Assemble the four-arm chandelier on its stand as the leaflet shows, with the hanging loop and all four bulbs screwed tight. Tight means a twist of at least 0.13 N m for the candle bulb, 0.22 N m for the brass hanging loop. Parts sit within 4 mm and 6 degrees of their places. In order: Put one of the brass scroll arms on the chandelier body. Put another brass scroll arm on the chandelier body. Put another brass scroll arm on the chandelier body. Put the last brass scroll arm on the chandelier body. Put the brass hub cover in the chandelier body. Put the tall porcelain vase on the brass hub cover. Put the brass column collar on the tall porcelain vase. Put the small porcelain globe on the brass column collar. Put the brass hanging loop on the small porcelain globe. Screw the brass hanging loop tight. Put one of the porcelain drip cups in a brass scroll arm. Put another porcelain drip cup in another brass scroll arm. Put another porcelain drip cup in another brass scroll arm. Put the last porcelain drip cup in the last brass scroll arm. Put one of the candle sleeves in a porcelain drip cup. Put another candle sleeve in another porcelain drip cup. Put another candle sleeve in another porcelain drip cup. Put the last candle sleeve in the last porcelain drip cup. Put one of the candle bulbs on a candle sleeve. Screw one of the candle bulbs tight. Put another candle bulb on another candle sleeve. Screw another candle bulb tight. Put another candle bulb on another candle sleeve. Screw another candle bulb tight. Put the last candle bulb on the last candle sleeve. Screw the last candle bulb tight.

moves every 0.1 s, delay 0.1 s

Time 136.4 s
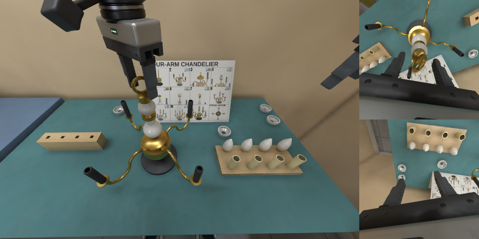C546 R587533312508598520407514467064e624507249 L478539311500600500418500557060e413482280 E500546

L500500500500444500500e508484487
L500500500500444500500
L500499500500444500500
L500500500500445500500e507491491
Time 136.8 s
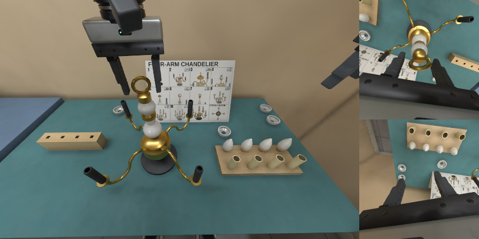C546 R587533312508598520407514467064e624507249 L478539311500600500403500475060e417475274 E500546

L500500500500445500500e502497497
L500500500500444501500e501499500
L500500500500444501500e503497498
L500500500500444500500
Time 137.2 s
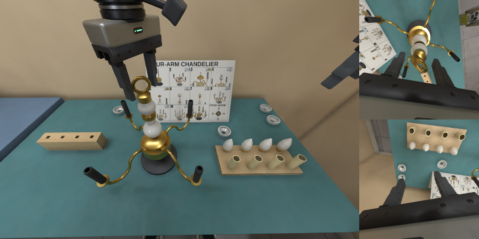C546 R587533312508598520407514467064e624507249 L478539310499600500455500411060e418472272 E500546

L500500500500448500460
L500500500500468500460
L500500500500489500460
L500500500500499500478
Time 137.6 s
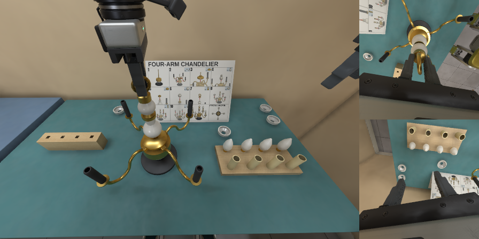C546 R587533312508598520407514467064e624507249 L478539311500600500514500401018e422469268 E500546

hold
hold
hold
hold
L500500500500523500500
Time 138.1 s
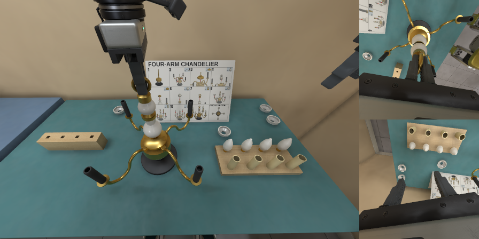C546 R587533312508598520407514467064e624507249 L478539310500600500514500401007e422469268 E500546

L500500500500547500500
L500500501500556500500
L500500501500556500500
L500500501500556500500e491515513
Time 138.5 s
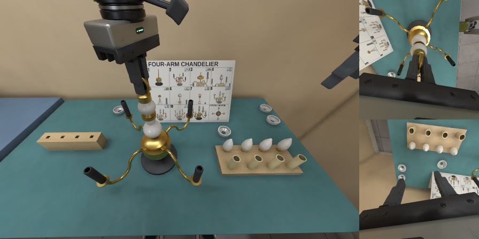C546 R587533312508598520407514467064e624507249 L478539310499600500449500414007e418473273 E500546

L500500501500556500500
L500500501500555500500
L500500501499555500500
L500500501499556500500e495514511
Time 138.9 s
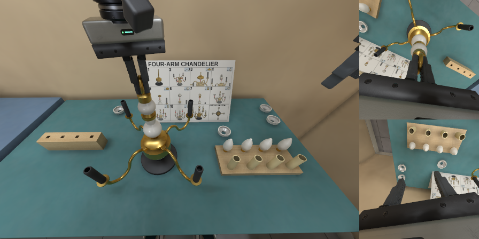C546 R587532312508598520407514467064e624507249 L478539310500600500402500482007e414480279 E500546

L500500501499556500500
L500500501499556500500
L500500501499556500500e497514510
L500500501499556500500
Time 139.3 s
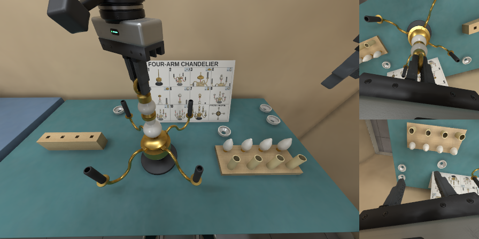C546 R587532312508598520407514467064e624507249 L478539310500600500422500562007e411487284 E500546

L501500501499556500500
L501500501499556500500e499512508
L501500501499556500500
L501500501499556500500
